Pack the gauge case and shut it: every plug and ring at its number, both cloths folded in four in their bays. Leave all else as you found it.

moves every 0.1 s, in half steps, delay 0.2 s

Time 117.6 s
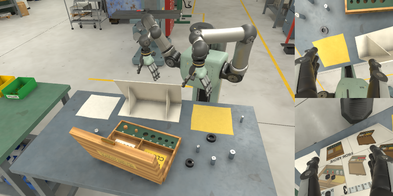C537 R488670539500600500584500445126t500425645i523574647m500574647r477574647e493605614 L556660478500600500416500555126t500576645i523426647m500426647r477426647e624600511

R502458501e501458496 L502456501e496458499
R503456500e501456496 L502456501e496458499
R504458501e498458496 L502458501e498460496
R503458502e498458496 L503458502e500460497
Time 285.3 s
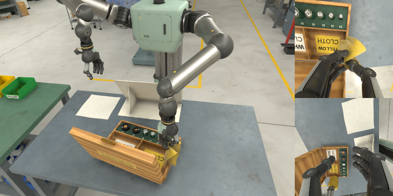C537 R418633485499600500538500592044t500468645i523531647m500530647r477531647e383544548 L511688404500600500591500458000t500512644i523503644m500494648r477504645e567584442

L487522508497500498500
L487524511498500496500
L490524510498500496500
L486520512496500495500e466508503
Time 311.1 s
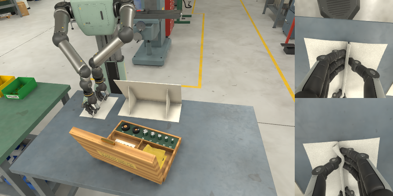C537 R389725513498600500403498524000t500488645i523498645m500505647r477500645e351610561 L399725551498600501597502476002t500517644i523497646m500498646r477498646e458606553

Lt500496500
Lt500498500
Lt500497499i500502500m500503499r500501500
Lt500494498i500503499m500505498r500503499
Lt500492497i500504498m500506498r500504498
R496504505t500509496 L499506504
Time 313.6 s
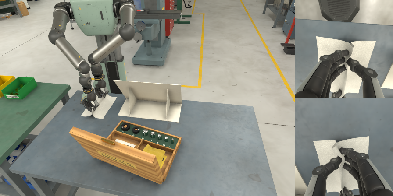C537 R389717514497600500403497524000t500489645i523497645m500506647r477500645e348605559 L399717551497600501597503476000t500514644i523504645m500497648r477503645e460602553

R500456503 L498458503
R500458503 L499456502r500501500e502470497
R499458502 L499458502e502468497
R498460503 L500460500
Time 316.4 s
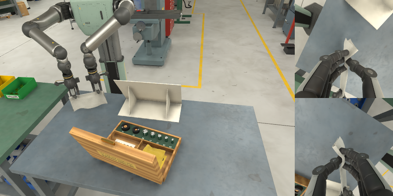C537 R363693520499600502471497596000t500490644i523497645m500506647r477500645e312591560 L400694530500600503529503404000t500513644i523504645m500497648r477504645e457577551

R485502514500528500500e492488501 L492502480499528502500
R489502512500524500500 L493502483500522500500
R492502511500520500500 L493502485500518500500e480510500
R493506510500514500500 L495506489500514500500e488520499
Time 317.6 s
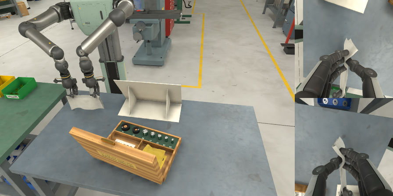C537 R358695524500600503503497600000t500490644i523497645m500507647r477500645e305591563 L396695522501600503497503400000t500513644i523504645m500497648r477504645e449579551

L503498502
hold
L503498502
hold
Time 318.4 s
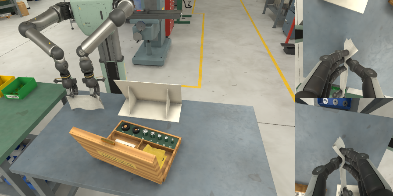C537 R358695524500600503503497600000t500490644i523497645m500507647r477500645e305591563 L396695522500600503497503400000t500513644i523504645m500497648r477504645e450579551

hold
R501502508499502502500 L501504508499500502500
R502508514497502500500 L502508514497500500500
R502514521494502501500 L503512520494502501500
R501516523493500500500 L502516521493502500500
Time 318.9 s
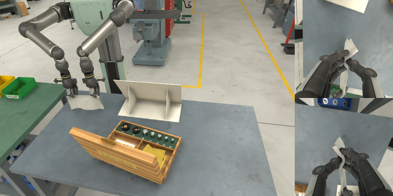C537 R358696525499600502504498600000t500490644i523497645m500507647r477500645e305591563 L396696523500600502497502400000t500513644i523504645m500497648r477504645e450579551

R501516526493500500500 L502518524493500500500
R502516524493502500500 L502516524493500500500
R502516524492502501500 L504516522492502501500
R501518523490500500500 L502518524492502501500
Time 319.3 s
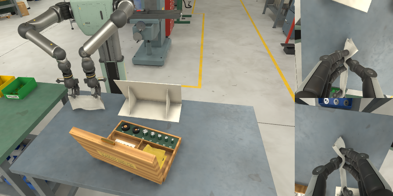C537 R358700530499600496505504600000t500490644i523497645m500507647r477500645e302594564 L397700527500600497496497400000t500513644i523504645m500497648r477504645e452581551

R501518526490500500500 L503518527490500500500e508520499
R503516527490500500500 L501516526490500500500e513530499
R502516524490500500500e495510504 L502516524490500500500e510528500
R502518524490500500500 L502518524490500500500
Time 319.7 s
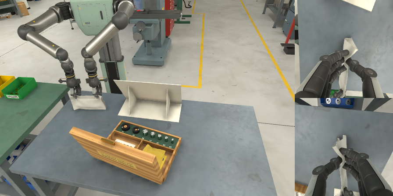C537 R358704534499599489505511599000t500490644i523497645m500507647r477500645e299597566 L397704532500599490496490401000t500513644i523504645m500497648r477504645e454585551

R502516524490500500500 L502516524489500502500
R501516526490500500500 L503518527490500500500
R502516524490500500500 L503516527490500500500
R501518526490500500500 L503518527490500500500
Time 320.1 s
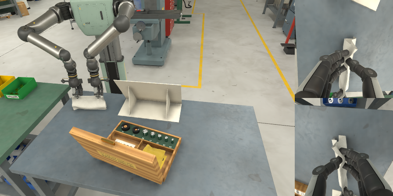C537 R359708538499598483505517598000t500490644i523497645m500507647r477500645e298599567 L397708536499599483496483402000t500513644i523504645m500497648r477504645e455588551

R501516526489500502500 L502518524490500500500
R501516526489500502500 L502518524490500500500
R502518524490500500500 L504518525489500502500
R502518524490500500500 L504518525489500502500e500530503
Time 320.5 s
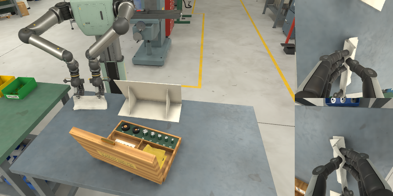C537 R359712544498597474504526596000t500490644i523497645m500507647r477500645e297603568 L397712542499597475496475403000t500513644i523504645m500497648r477504645e453592551

R502516524490500500500 L502516524490500500500e505538504
R502514524490500500500 L502516524490500500500e499536504
R502514524490500500500e504514501 L502516524490500500500e496532505
R501516526490500500500e506514502 L501516526490500500500e497534508
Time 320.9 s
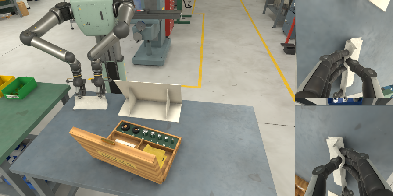C537 R359716548498594467504533594000t500490644i523497645m500507647r477500645e296608569 L398716546498595467496467406000t500513644i523504645m500497648r477504645e453599552

R501516526489500502500 L502514524490500500500e497536508
R503516527489500502500 L503516527489500502500e496536509
R505514528490500500500 L505514528490498500500e491532509
R502510528490500500500 L503510527490500500500
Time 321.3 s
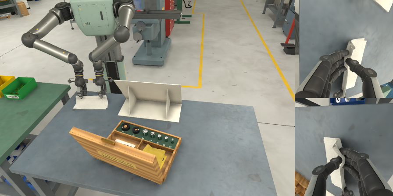C537 R359719553497592461504539592000t500490644i523497645m500507647r477500645e297610570 L398719551498592461496461408000t500513644i523504645m500497648r477504645e452605553

R500508527492500501500 L503508527490500500500
R500506524493500500500 L501506526490500500500
R500506520493500500500 L502504518
R501502513 L501504513497500500500
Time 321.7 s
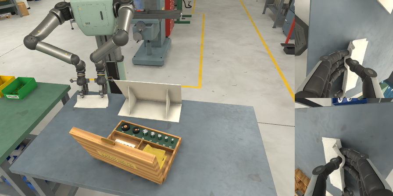C537 R359722559497589454504546589000t500490644i523497645m500507647r477500645e298615571 L398722556498589454496454411000t500513644i523504645m500497648r477504645e448612555

R501500506 L501502508497500500500
hold
hold
hold
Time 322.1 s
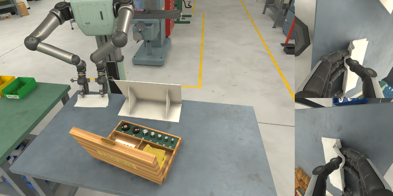C537 R359722560497588452504548588000t500490644i523497645m500507647r477500645e298616572 L398723558498588452496452412000t500513644i523504645m500497648r477504645e447614556

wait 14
R502496504t500507497i500501500m500493497r500501500 L502496504t500494498i500499501m500506497r500499500
R503492507t500504499i500505501m500496498r500503501 L502492504t500495499i500495501m500502498r500495501
R503492510t500498500i500512502m500503499r500510502 L501490506t500499500i500487501m500494498r500487501
R502492511t500500501i500510501m500501499r500507501 L500490510t500497500i500490501m500496498r500490501
R504494515t500496501i500510501m500505499r500508501 L501492516t500502501i500489501m500493499r500490501
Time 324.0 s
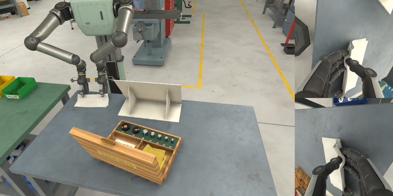C537 R359722560497588452504548588000t500490644i523499645m500507647r477501645e298616572 L398722558498588452496452412000t500512644i523502645m500496648r477502646e447614556

R503494520t500498501i500504501m500502500r500503501 L500492520t500501501i500495501m500496500r500495501
R502492524t500496500i500505501m500505500r500505500 L501492526t500505500i500494500m500494500r500494500
R503490527t500499500i500501500m500501500r500502500 L502492528t500502500i500498500m500498500r500498500
R505484528503500500500t500496500i500504500m500504500r500505500 L503488527503500500500t500504500i500495500m500496500r500495500
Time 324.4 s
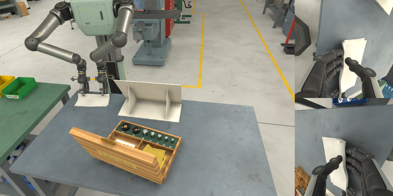C537 R360721563497588453504548588005t500488645i523510646m500510646r477510647e298618572 L398720561498588452496452412005t500512645i523490646m500489646r477490647e447614556

R504476525507500500500t500499500i500501500m500501500r500501500 L502480524508500499500t500502500i500498500m500499500r500498500
R504462518512500501500t500496500i500504500m500504500r500504500 L502462518513500499500t500505500i500495500m500496500r500495500e504462488
R505450511517500500500t500499500i500501500m500501500r500501500e510468480 L502446511516498499500t500502500i500498500m500498500r500498500e502432480
R503440500520500500500t500496500i500504500m500504500r500504500e511426464 L502440504521500498500t500505500i500496500m500495500r500495500e520424480
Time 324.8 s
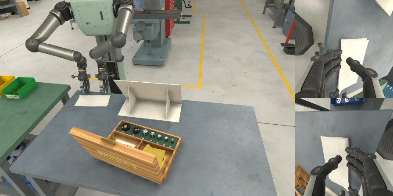C537 R360717569498589455504545589010t500485645i523513647m500513646r477514647e297621574 L398718566498589455496455411012t500515645i523486646m500486646r477486647e445614556

R502436494524502500500t500499500i500501500m500501500r500501500e507404463 L501438498526500499500t500502500i500498500m500498500r500498500e544432483
R503444490524502500500t500496500i500504500m500504500r500504500e496416478 L501444491526500499500t500505500i500495500m500495500r500496500
R503456490523500499500t500493500i500507500m500506500r500506500e490434490 L502456487520500500500t500507500i500493500m500493500r500493500
R500474493t500490500i500510500m500509500r500509500e491460496 L500474493513500499500t500510500i500490500m500490500r500490500
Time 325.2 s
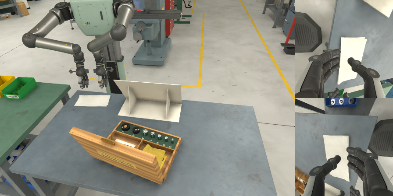C537 R360706569498595468505532595016t500483645i523516647m500516646r477516647e298608569 L398706567499595469496469405020t500519645i523482646m500482646r477482647e449600552

Rt500488500i500511500m500511500r500511500 L500490500t500511500i500489500m500489500r500489500
Rt500488500i500511500m500512500r500511500 Lt500510500i500491500m500491500r500491500
Rm500508500r500508500
hold
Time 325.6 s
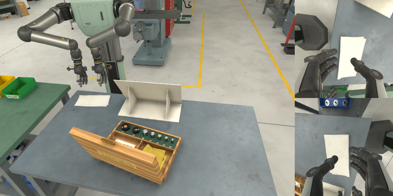C537 R360700568499598478505522597033t500474645i523525647m500525647r477525647e297599567 L398700566499598479496479402038t500528645i523473646m500472646r477473647e455595551

R503498502
L502498501t500501500
R504498498501506498500 L512484501t500499500
R506500495503516500500 L524466500i500501500m500501500r500501500e521460498
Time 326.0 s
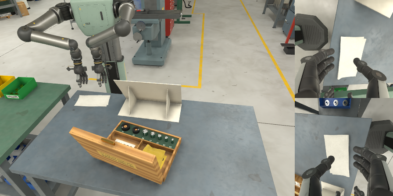C537 R360700568499598478505522597049t500466645i523533647m500532647r477533647e297599567 L398700566499598479496479402050t500534645i523467646m500467646r477467647e455595551

R512500494504524498500e512500494 L537448500499500502500t500497500r500502500e533442499
R515502493502528497500e519494491 L546436498497500500500t500499500e541430505
R514502491502532497500e519494491 L550430499t500498500i500501500m500501500e546428508
R514502491504532495500e516500492 L549428501t500499500e551432512
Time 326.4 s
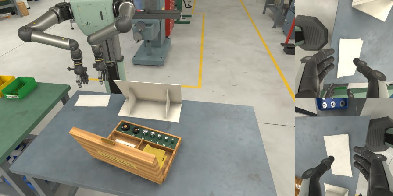C537 R362700566497598480518520596049t500465645i523533647m500533647r477533647e300599566 L404692565499598478496478403048t500533645i523468646m500468646r477468647e462584551

R515504489504532495500 L548430502497500500500t500497500i500501500r500502500e549420518
R517504487504532495500 L546430501t500499500i500501500m500501500r500501500e547416524
R517506487504532495500e517498493 L540436496i500502500m500502500e550432526
R513510489504532495500e520492490 L532446496e552456527
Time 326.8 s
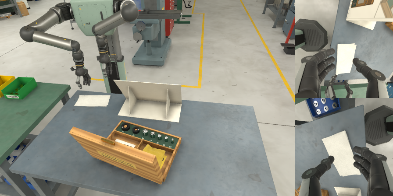C537 R364701564496598483538517591049t500465645i523533647m500533647r477533647e303599564 L413678565499597476496476403046t500532645i523468646m500468646r477469647e470571554

R511506488502532497500e516494492 L525456493i500501500
R510506490502532497500e510504497 L521466495
R509508491504532495500e507510500 L516472494
R509508491504532495500 L516472494
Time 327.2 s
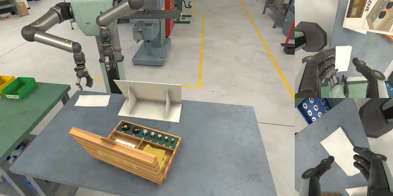C537 R368703561495599487560513579049t500465645i523533647m500533647r477533647e307598563 L421666564499597476496476403044t500531645i523470646m500470646r477470647e480559559

R510508490504532495500 L515472493
R513508489504532495500 L515470493
R511510491504532495500 L513470492
R513510489504532495500 L513468492
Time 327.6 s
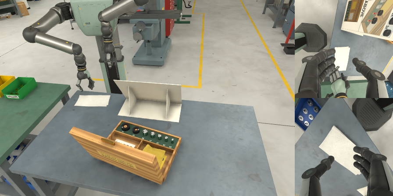C537 R370705558496600491580509560049t500465645i523533647m500533647r477533647e308601563 L425659562499597476496476403044t500531645i523470646m500470646r477470647e488555564

R511510488504532495500 L515468493
R511510488502532497500 L516470492
R511510488502532497500 L515468489
R513510489504530495500 L514470491
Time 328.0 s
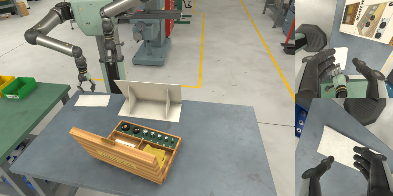C537 R372708556497600494591505542050t500465645i523533647m500533647r477533647e309603563 L428654560499597476496476403044t500531645i523470646m500470646r477470647e493552568

R513510489504530495500 L515472493e517474524
R513510489504532495500 L515472493e511464530
R509512491504532495500 L513470492e515472528
R506512495502530497500 L514472491e518490523
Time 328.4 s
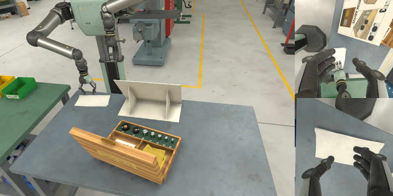C537 R376710552500600498599501516050t500465645i523533647m500533647r477533647e311608563 L432647557499597476496476403044t500531645i523470646m500470646r477470647e499546575

R506514492502524497500 L524472480e530500527
R507520493501516498500 L539472469
R505526496 L552472456
R504528501 L559472446
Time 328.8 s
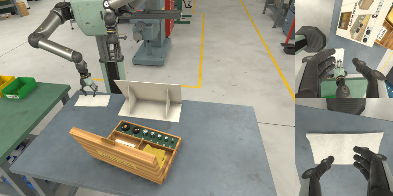C537 R377714550502600500600498496050t500465645i523533647m500533647r477533647e312611564 L436641553499597476496476403044t500531645i523470646m500470646r477470647e506545582

R500528503 L555474448
R499526502 L550476452
R498520503 L536480464
R498514503 L524484478
